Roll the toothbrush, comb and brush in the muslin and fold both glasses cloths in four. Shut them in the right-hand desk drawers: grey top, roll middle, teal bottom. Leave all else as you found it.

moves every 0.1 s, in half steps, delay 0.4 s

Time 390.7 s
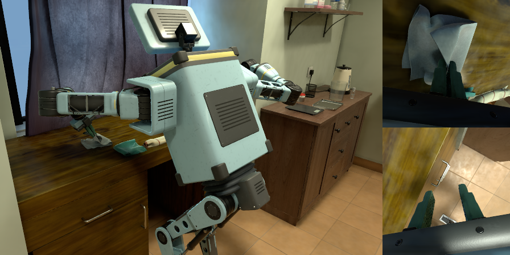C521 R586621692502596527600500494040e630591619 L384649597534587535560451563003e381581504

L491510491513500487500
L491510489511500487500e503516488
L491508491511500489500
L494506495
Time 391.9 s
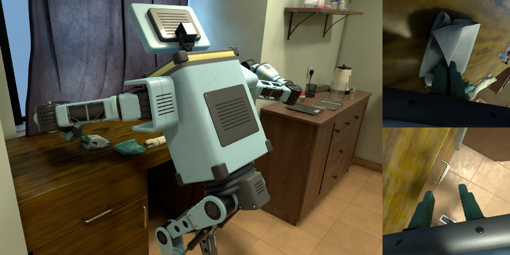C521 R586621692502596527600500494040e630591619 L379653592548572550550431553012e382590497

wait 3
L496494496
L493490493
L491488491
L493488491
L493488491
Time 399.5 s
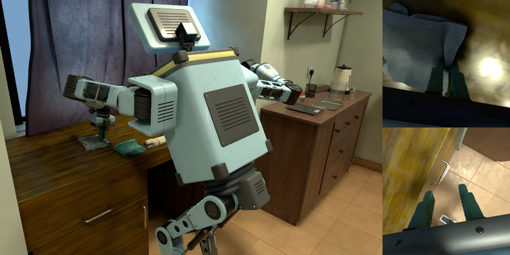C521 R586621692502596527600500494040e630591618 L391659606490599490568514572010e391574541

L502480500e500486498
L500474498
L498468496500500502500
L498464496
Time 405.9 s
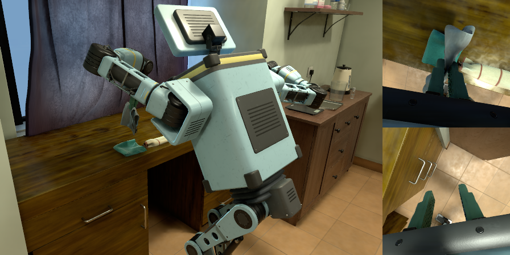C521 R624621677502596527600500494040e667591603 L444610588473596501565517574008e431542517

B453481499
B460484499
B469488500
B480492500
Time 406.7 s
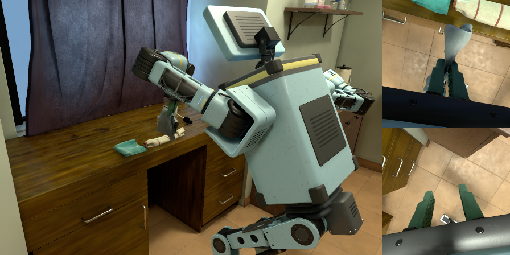C521 R664621660501596527600500494040e706591587 L484610573473596502565517574008e470542501

hold
hold
hold
hold
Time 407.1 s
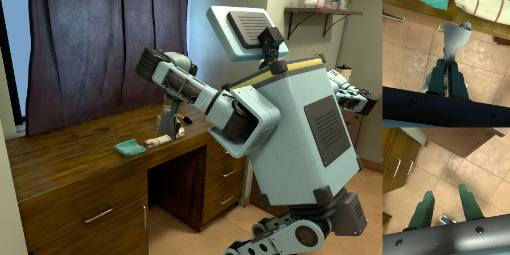C521 R663621660502596527600500494040e706591587 L484610573473596501565517574008e470542501

hold
hold
hold
hold
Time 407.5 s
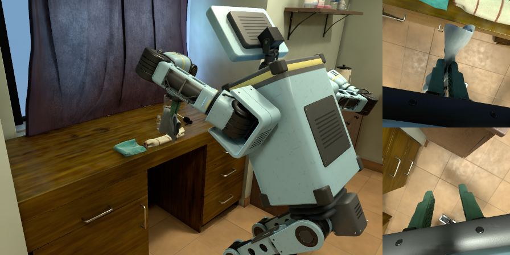C521 R663621660502596527600500494040e706591587 L484610573473596502565517574008e470542501

hold
hold
hold
hold
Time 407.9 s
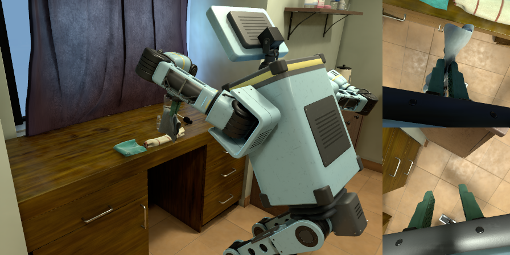C521 R663621660502596527600500494040e706591587 L484610573473596502565517574008e471542501

R500498502
R497496506502496496500
R495494510503492492500
R491490515503488490500
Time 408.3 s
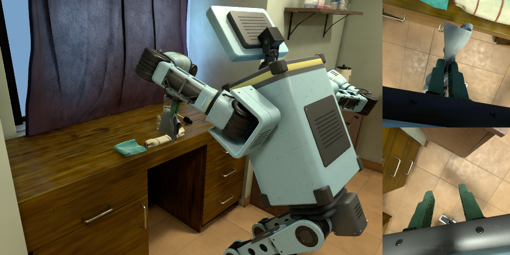C521 R663621660502596527600500494040e706591587 L484610573473596502565517574008e471542501

R486488521505486488500
R482486526505482484500
R477482530508478481500
R471480534508474479500e484468543
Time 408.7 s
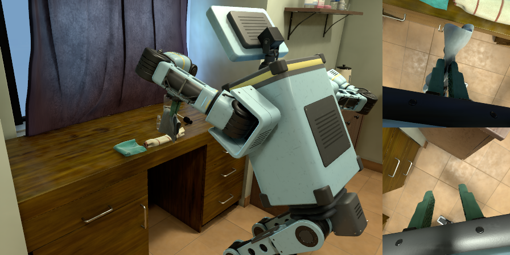C521 R663620662504596528600496498040e706589589 L484610573473596502565517574008e471542501

R463480537508470477500e482462547
R452482540508466475500
R442484541508462475500
R432486540508460473500
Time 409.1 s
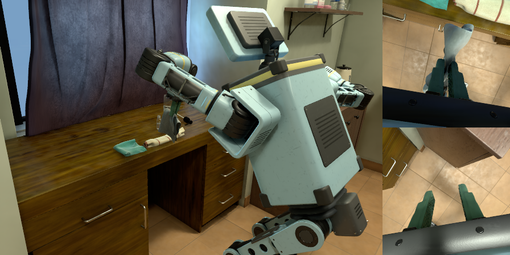C521 R658616669513593535597482514040e703584597 L484610573473596502565517574008e471542501

R422490539509456471500
R410496536509454471500
R399504531508450473500
R387510524506448472500
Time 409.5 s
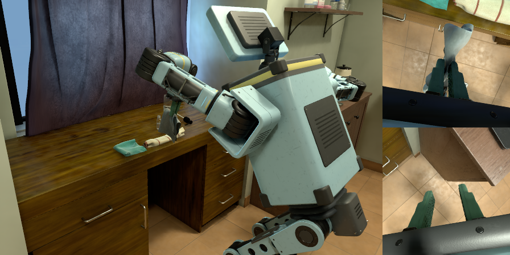C521 R648612676518588543587465535040e697578609 L484610573473596501565517574008e471542501

R378518517506446472500
R369528506506444472500e422512561 Le500500500
R364536494504444474500e419526555
R361546482504444478500e415536549
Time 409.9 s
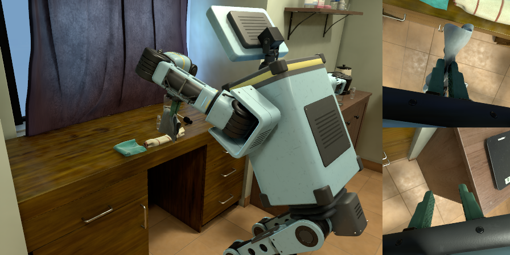C521 R624613684519580556556444561040e684576623 L484610573473596501565517574008e471542501

R358548469504442480500e416540541
R357556455502442482500e409550534
R359560441501444486500e412562524
R364562430501446488500e412570514
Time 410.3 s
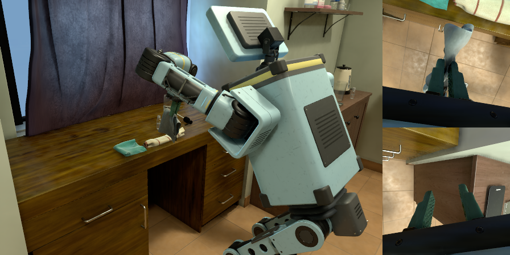C521 R599619684510576564520435574040e667580636 L484610573473596501565517574008e471542501

R371560418501446490500e415574503
R378558409499450494500e420578493
R386556402498452496500e423584481
R395554394498456498500e428582474
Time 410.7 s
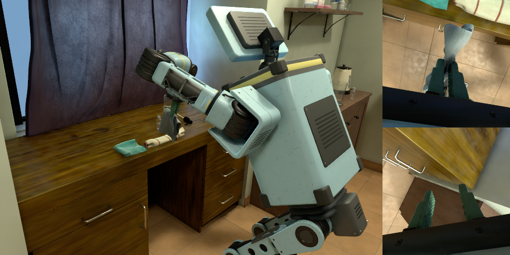C521 R565633671490575565476434571040e647593641 L484610573473596502565517574008e471542501

R405548391498458500500e435578466
R413540392498462502500e441578459
R423534395498466504500e448576451
R433528398495470506500e455570446
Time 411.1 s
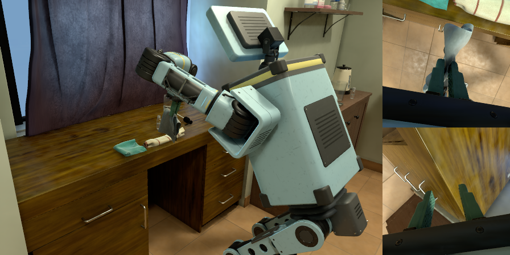C521 R543644653473576559452437560040e630610638 L484610573473596501565517574008e471542501

R442522403495472506500e459566444
R448516407497476506500e463560443
R455512414497480506500e467554441
R463506424497482506500e473546443
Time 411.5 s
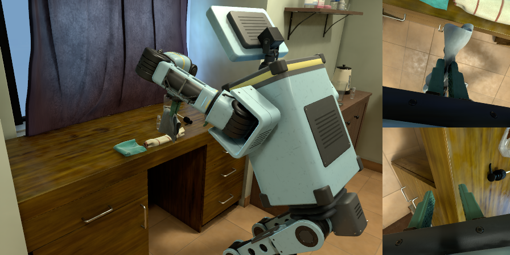C521 R523653628456577546437437545040e618626628 L484610573473596502565517574008e471542501

R470506433495484506500e479540446
R473502441495488506500e482534450
R479502448497490506500e484528454
R482500456498492504500e487524461
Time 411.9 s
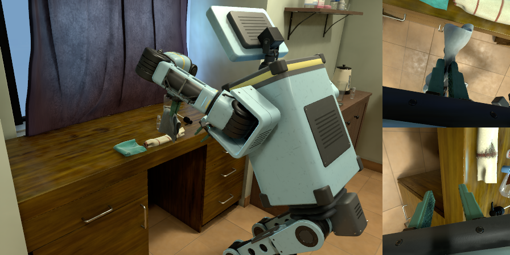C521 R514655611447576537433435537040e611638615 L484610573473596502565517574008e471542501

R485498467498494504500e489518467
R490498475498496502500e492512475
R494500481500496502500e496510482
R495500490
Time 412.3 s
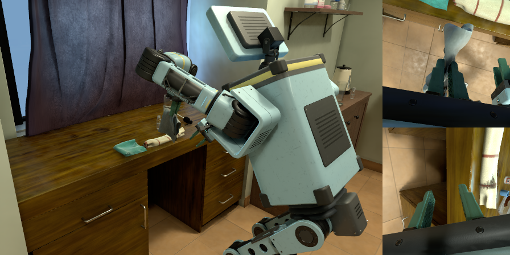C521 R509656598441575530433434533040e608644605 L484610573473596501565517574008e471542501

hold
hold
hold
hold
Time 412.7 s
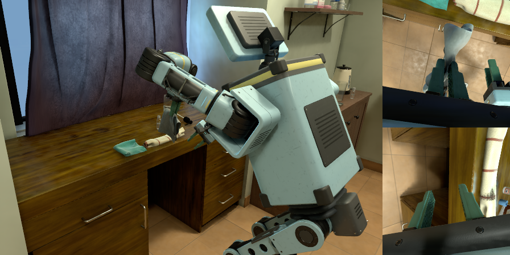C521 R507655594439574528433433531040e606647601 L484610573473596501565517574008e471542501

B501497498
B501493496
B502489494
B502485492
B503481490
B504477488
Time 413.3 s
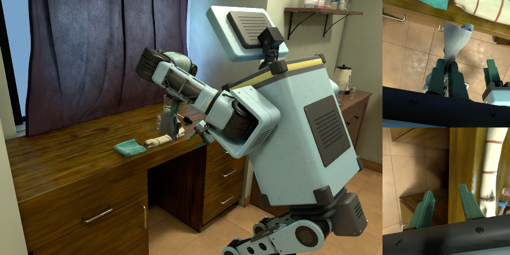C521 R507655594439574528433433531040e608647602 L484610574473596502565517574008e471542503

B504474487
B504472485
B504470483
B505467482
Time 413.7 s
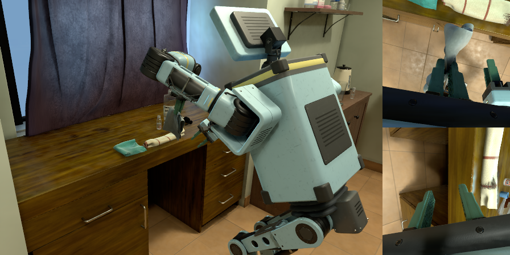C521 R514655602440574530434433533040e615647608 L490610582473596502567517572008e476542513

B505465481
B505463481
B505462480
B506461479
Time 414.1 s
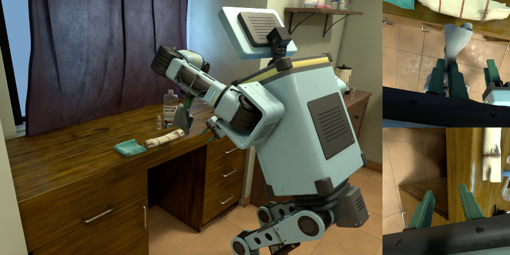C521 R528655618441574533436433537040e628647618 L503610599473596504571517568008e484542530

B506461479
R500500500 B506461479
B505461479
B505462480
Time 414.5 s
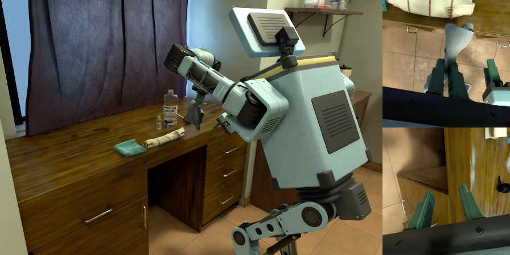C521 R545655636443574536438433541040e645647629 L519610618474596505575517564008e496542549

B505464481
B505465482
B505467482
B505470483
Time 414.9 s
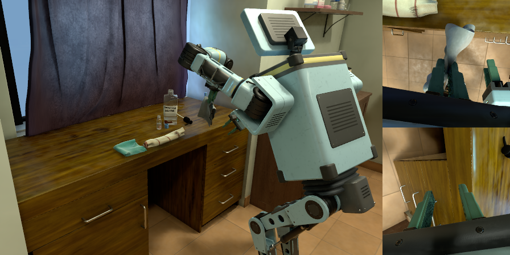C521 R561655650446574539440433544040e662647639 L535610634474596507578517560008e509542569

B504473485
B503475487
B503478489
B503482490
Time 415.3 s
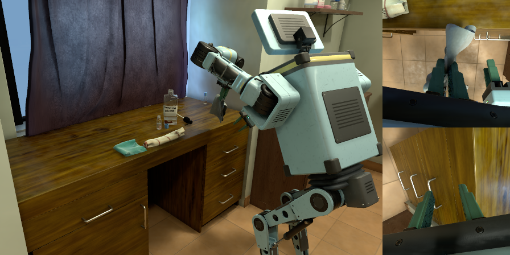C521 R580655666448574543443433548040e678647647 L553610651474596508582517555008e521542586

B502486492
B502490494
B501494497
hold
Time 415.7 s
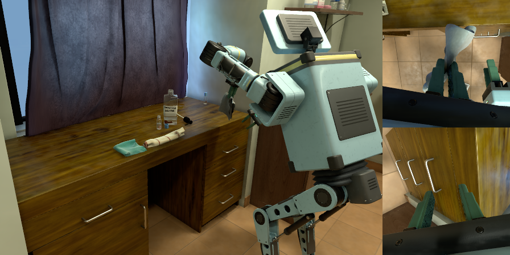C521 R590655673449574544445433549040e689647652 L563610660475596509584517552008e530542596

hold
hold
hold
hold
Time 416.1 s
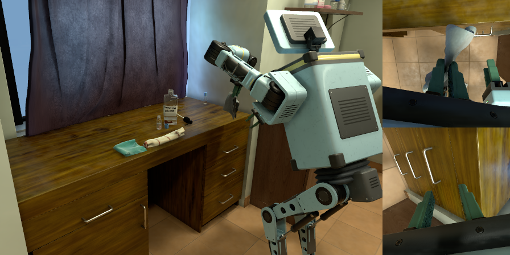C521 R595655676450574545445433550040e692647654 L567610663475596509584517551008e533542599

hold
hold
R500506500 L500506500e494520503
R500520498e500518500 L500520500e481558508
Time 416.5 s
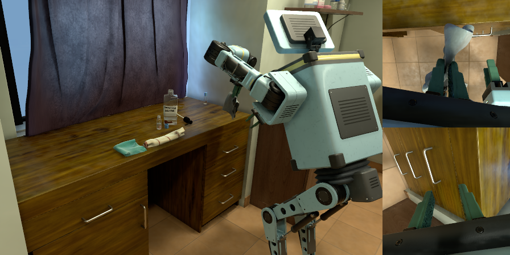C521 R595655676450574545445433550040e692647654 L567610663475596510584517551008e532542599

R500536498e500532500 L500536500498500500500e475592514
R500546500498500500500e502542500 L498546500e477606514
R500554500e504546498 L500554500e479610514
R500548500e502544498 L500550500e485596513
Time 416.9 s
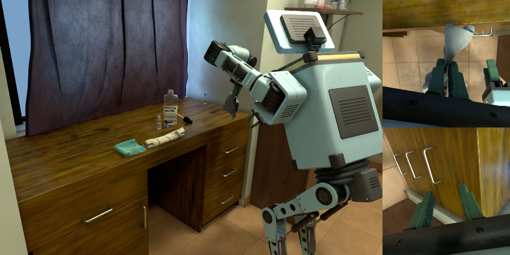C521 R595656676450574545445433550040e692648654 L567611663475596510584517551008e531548600

R500540500e500542500 L500542500e489578509
R500538500e500542500 L500540500e493574509
R500540500e500542500 L500538500e493574509
R500540502e500542502 L500540500e495578510
